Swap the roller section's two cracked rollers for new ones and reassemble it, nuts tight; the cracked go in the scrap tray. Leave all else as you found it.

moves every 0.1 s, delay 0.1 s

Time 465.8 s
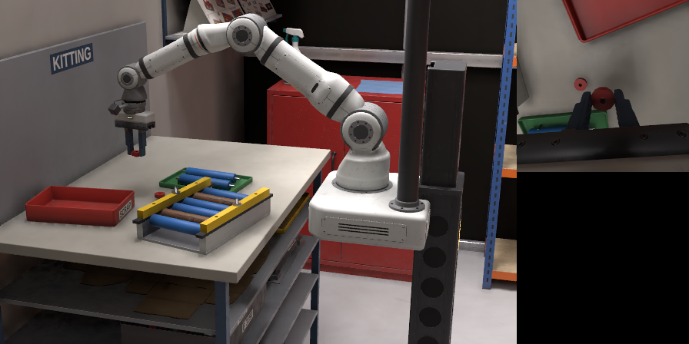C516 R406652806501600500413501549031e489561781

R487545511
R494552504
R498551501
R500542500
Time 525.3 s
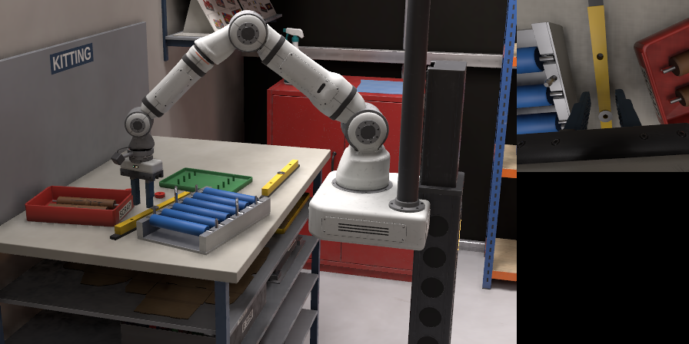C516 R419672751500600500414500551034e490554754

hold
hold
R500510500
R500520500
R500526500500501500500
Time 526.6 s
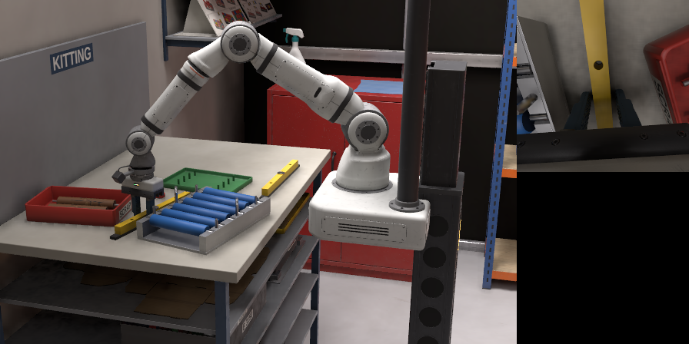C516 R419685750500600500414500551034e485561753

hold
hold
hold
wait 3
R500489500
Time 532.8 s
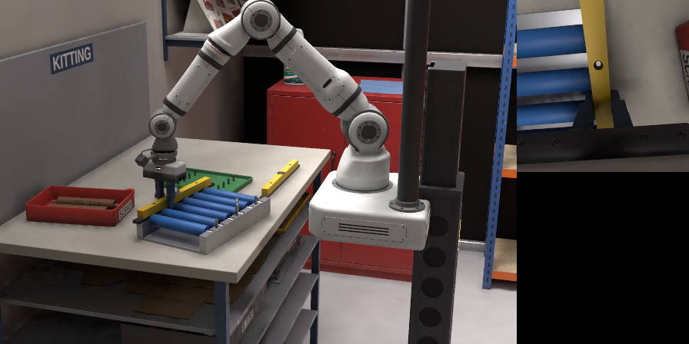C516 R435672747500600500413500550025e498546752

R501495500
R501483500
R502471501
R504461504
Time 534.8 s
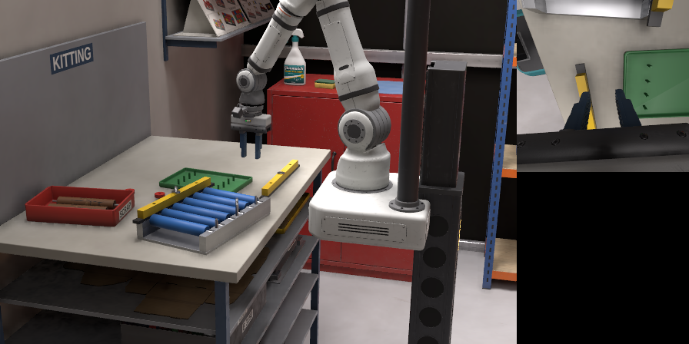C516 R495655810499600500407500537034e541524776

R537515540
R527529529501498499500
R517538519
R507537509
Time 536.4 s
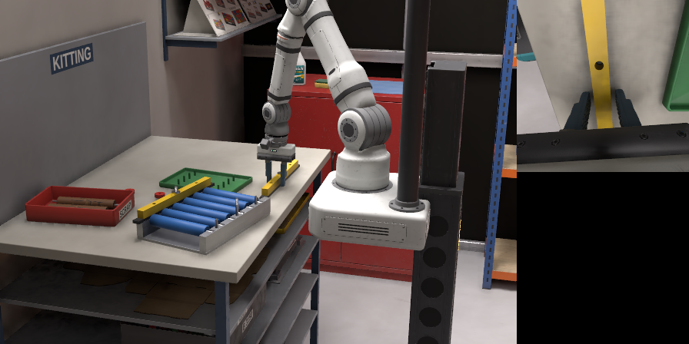C516 R512684827500600500406500533034e531538803

hold
R500500500500501500475
hold
hold
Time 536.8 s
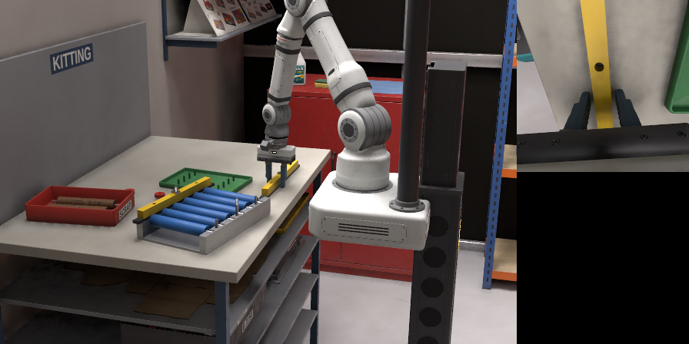C516 R512685827500600500406500534030e531538804

hold
hold
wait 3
R500489500
R500479500
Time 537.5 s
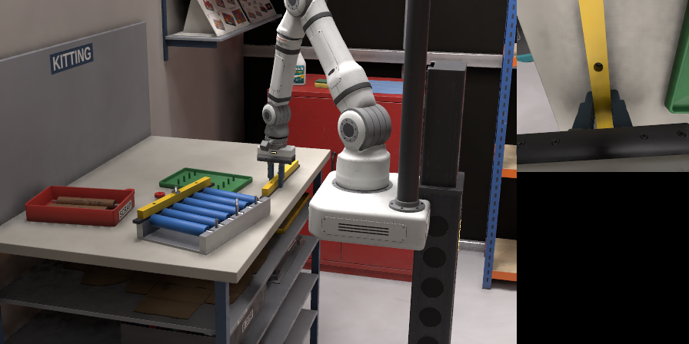C516 R512685827500600500406500534020e531538804

R500470500
R500468500
R500467500
R500468499
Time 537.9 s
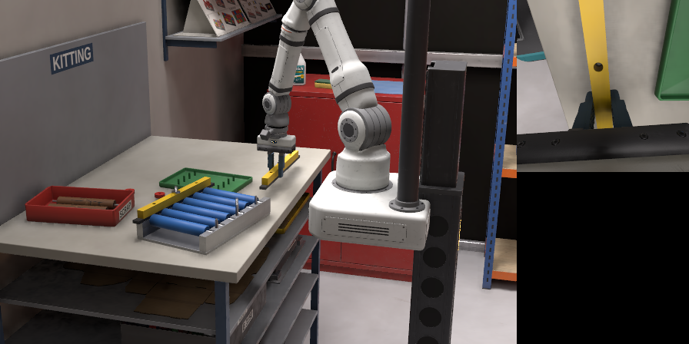C516 R512676827500600500406500534020e536532796

R499469496
R497470493
R495473486
R493477479
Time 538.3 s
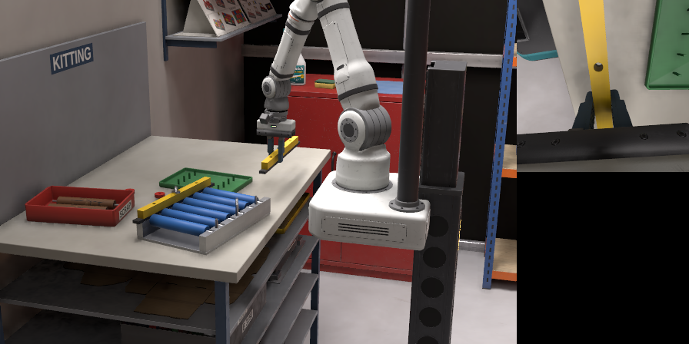C516 R511662826500600500406500534020e543526787

R490484469500501500500
R487491460499502500500
R485496453499503500500
R484498451500503500500
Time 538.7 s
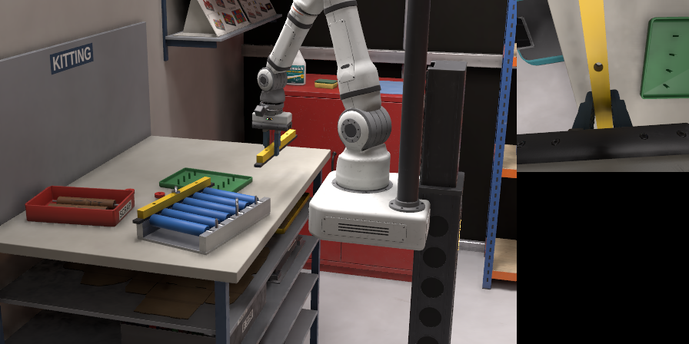C516 R507656814500600500407500536020e547522776

R484499451500503501500
R484499451
R484500451499502500500
R483500451499502500500
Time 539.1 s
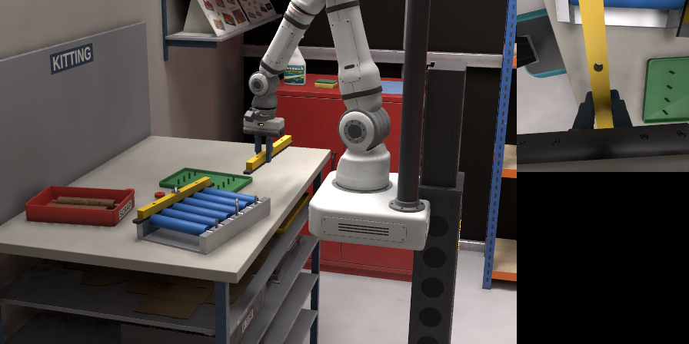C516 R501655795500600500408500539020e547521768

R484500451499503500500
R484499451
R485499451500502500500
R484500450500502500500
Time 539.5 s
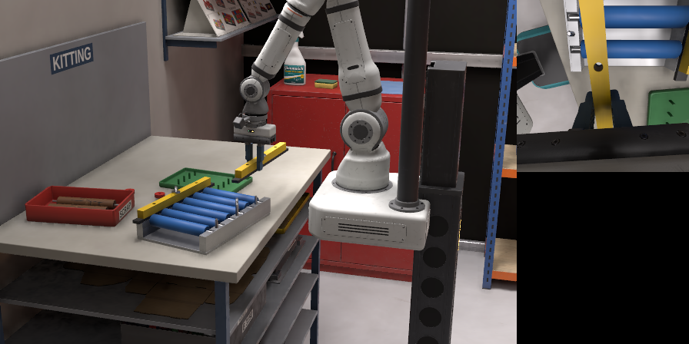C516 R495655776500600500409500542020e546520762

R484500450499503500500
R484500451499503500500
R484500451
R484500451499502500500
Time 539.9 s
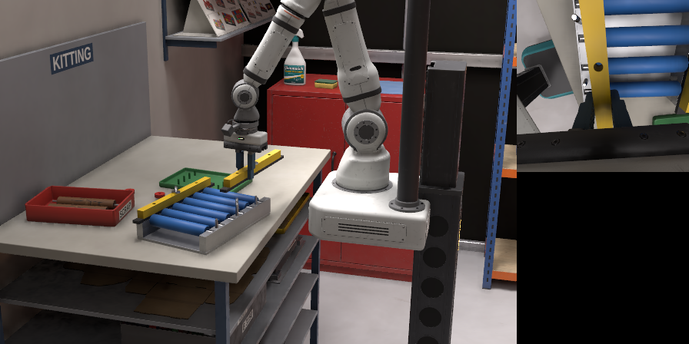C516 R489655756500600500411500546020e542521756

R483500450499502500500
R484499451499503500500
R485500453
R486500457500502500500
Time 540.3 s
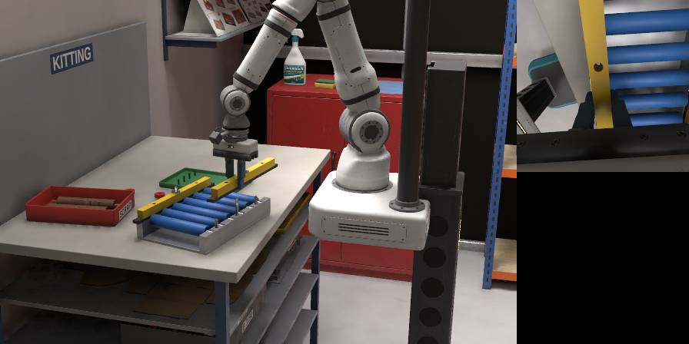C516 R482655737500600500413500548020e537523749

R489503467
R492505479499501500500
R497504491499501500500
R499501497
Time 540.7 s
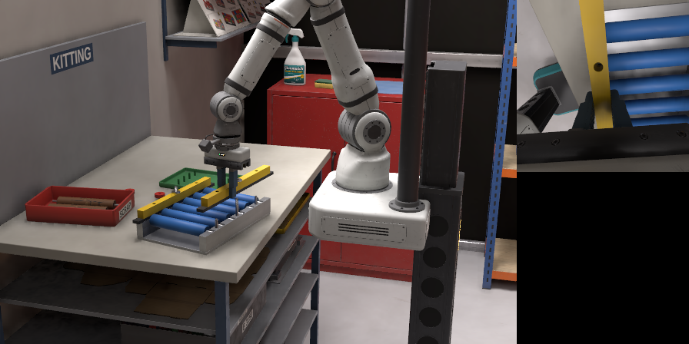C516 R478656724500600500414500550020e532525743

hold
hold
hold
R500501500
R500503500501500500500
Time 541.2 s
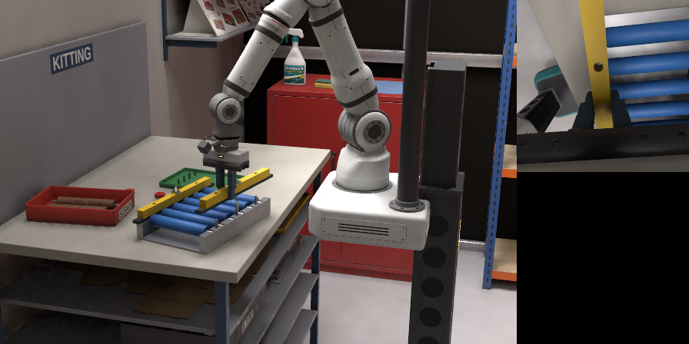C516 R477657723500600499414500551020e531525743

R500505500
R501505500
R501505500
R500505500
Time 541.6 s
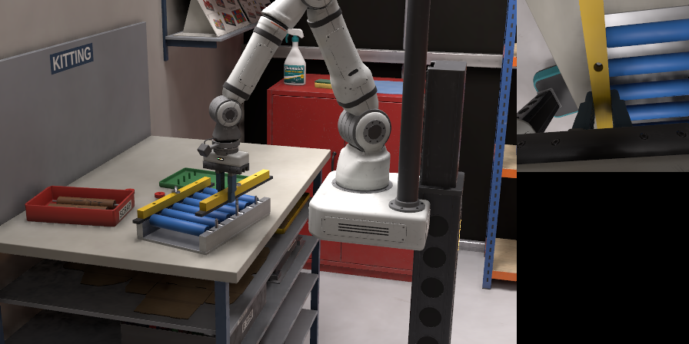C516 R478659723500600500414500551020e530526742

R500505500
R500505500
R500505500
R500506500
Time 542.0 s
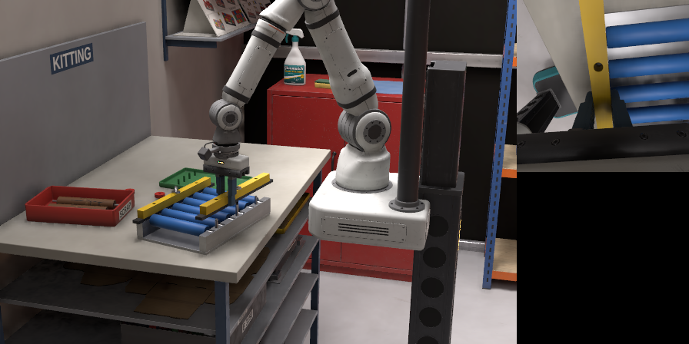C516 R478661723500600500414500551020e528527741

R500506500
R501505500
R500505500
R500505500
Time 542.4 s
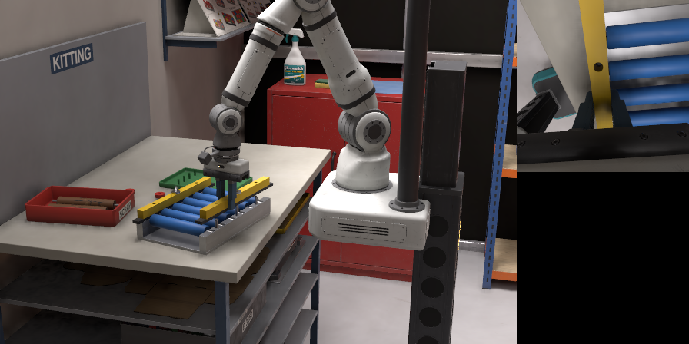C516 R478664723500600500414500551020e526528741

R500506501
R500505501
R500505500
R500505500
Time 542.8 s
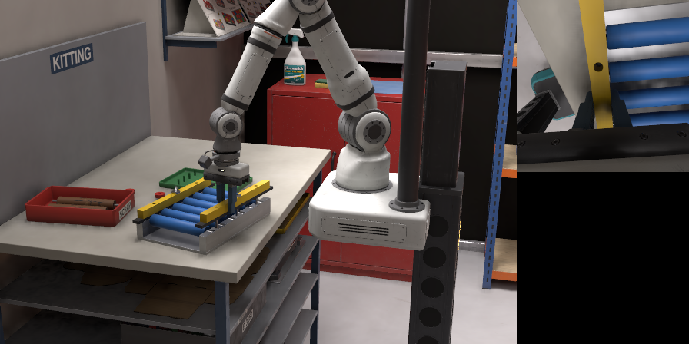C516 R478666723500600500414500551020e524529740

R501506500
R501506500
R500505500
R500505500
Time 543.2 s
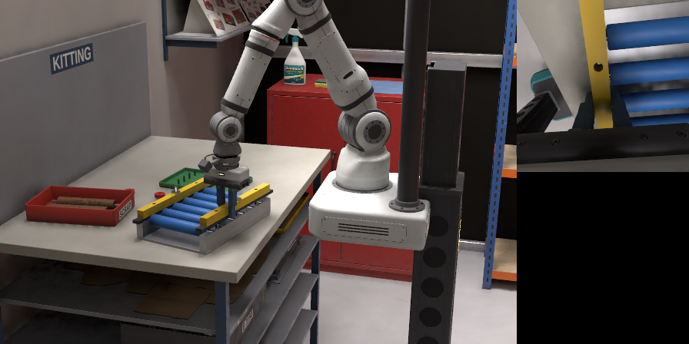C516 R478669723500600500414500551020e522530739

R500505501
R501506501
R500505500
R500505500
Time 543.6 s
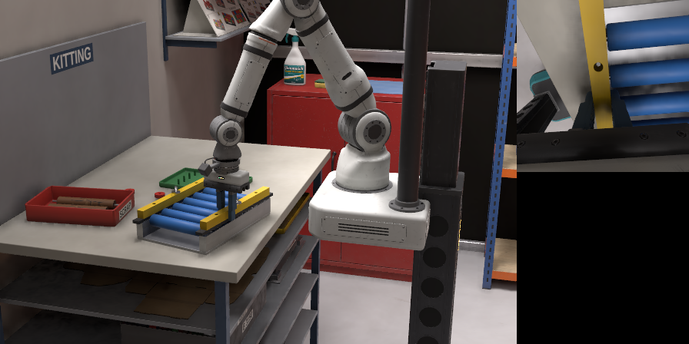C516 R477671723500600500414500551020e520532738

R500504500
R500503500500499500500
R500499500500500500500
hold
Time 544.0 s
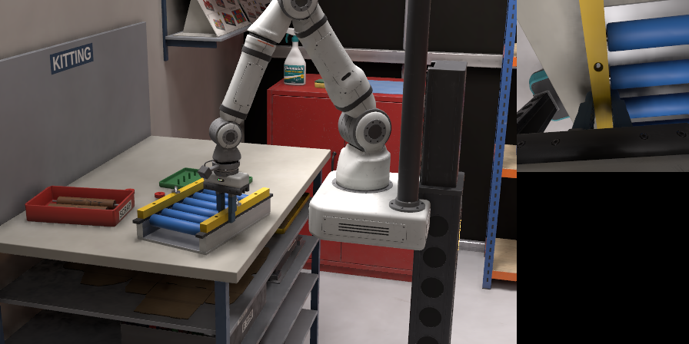C516 R477672723500600501414500551020e519532738

hold
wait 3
R500500500500500500511
hold
hold
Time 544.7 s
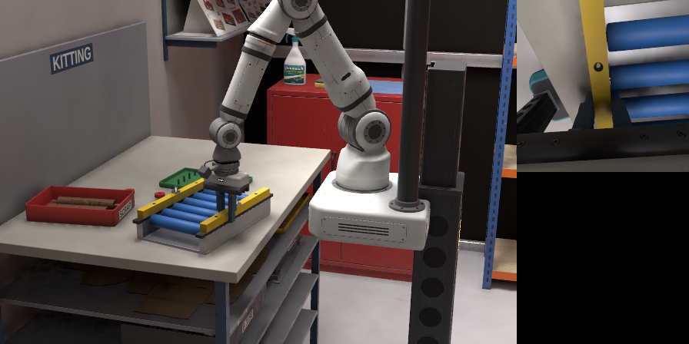C516 R477672723500600501414500551020e519532738

hold
R501493500
R501481500
R499468502
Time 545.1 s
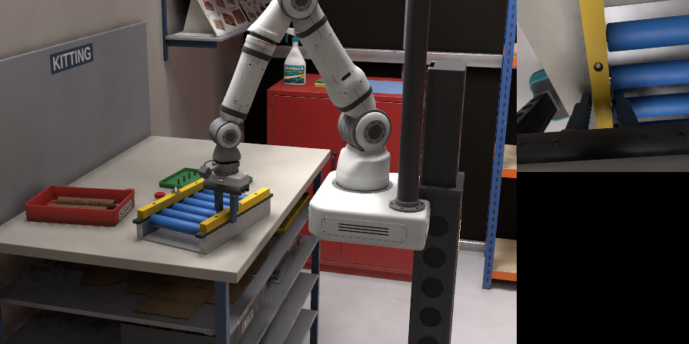C516 R477672723500600501414500551031e519532738

R496460505
R489464513500500500517
R479477524
R468490536500501500500
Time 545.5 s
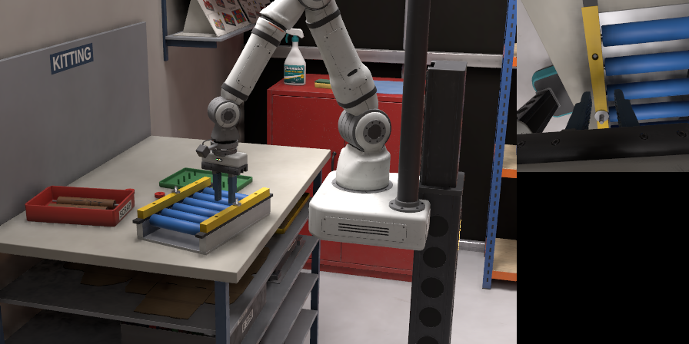C516 R476658725500600501414500551033e530526743

R459497545500502500500
R455500551500503500500
R455501553500503500500
R454501553
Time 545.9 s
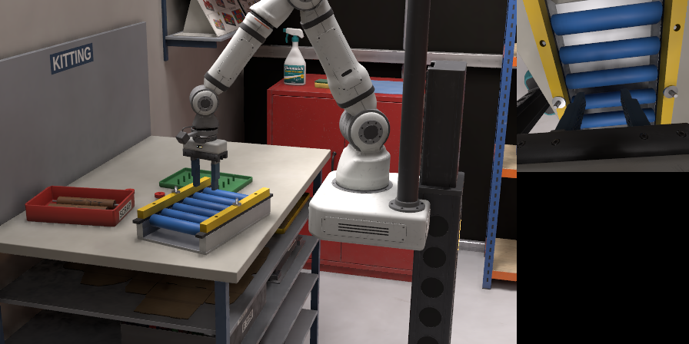C516 R461655741500600500415500553048e523528750

R454500553501502501500
R454500553501503501500
R454500553
R453501552500502500500
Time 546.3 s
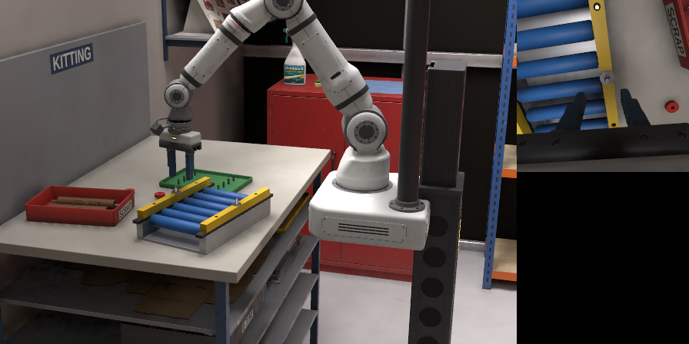C516 R443655762500600500417500556048e512535759

R453501552500502500500
R454501552501503501500
R454500553501503501500
R455500552
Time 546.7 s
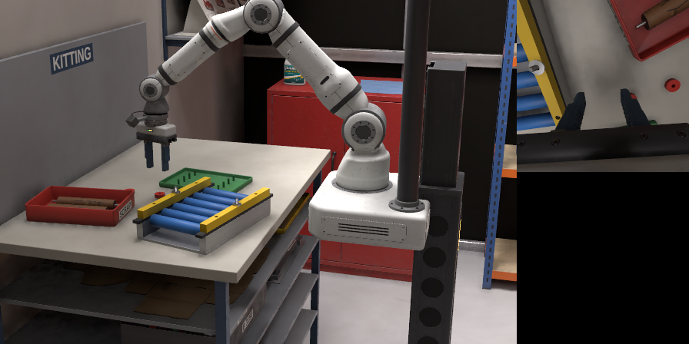C516 R426655781501600499418501558048e500545769

R455502551500502501500
R459508546500502501500
R466518538500502501500
R476531526
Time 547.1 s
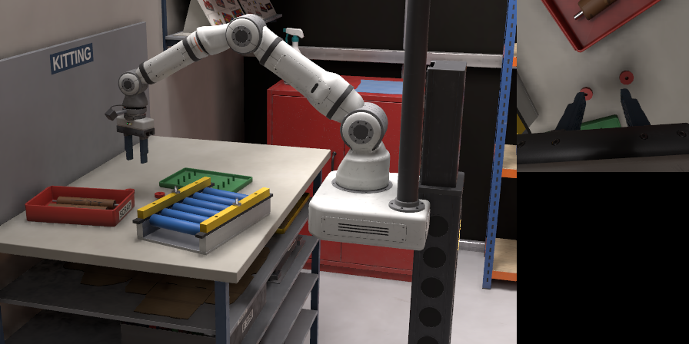C516 R406656803500600499421500561048e489562780

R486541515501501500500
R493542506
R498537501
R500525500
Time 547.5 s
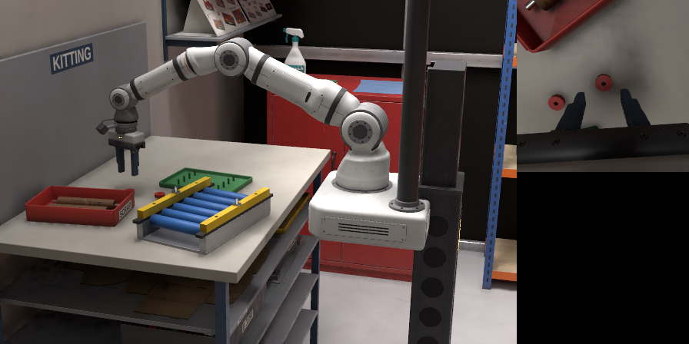C516 R399670811501600500421501562048e481577785

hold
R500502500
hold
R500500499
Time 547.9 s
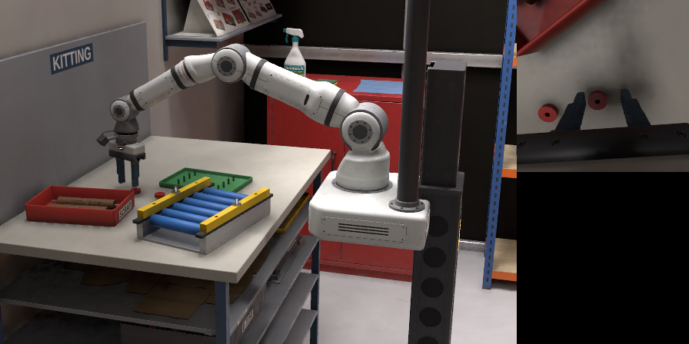C516 R399677811500600500421500562048e480580786

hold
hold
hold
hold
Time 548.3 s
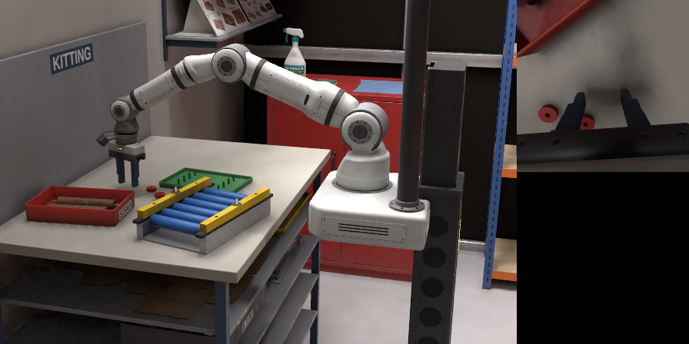C516 R399677811500600500421500562048e480580785

hold
R508500504500499500500
R517500507500498500500
R527499511500497500500
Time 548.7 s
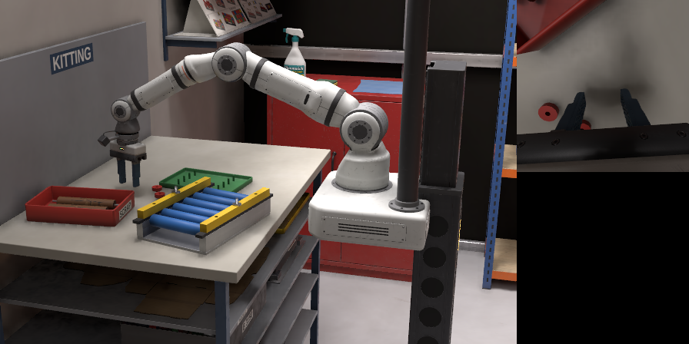C516 R401677812500600500421500561048e480579786

R531498513500497500500
R534499515500497500500
R533500514500496500500
R528500512
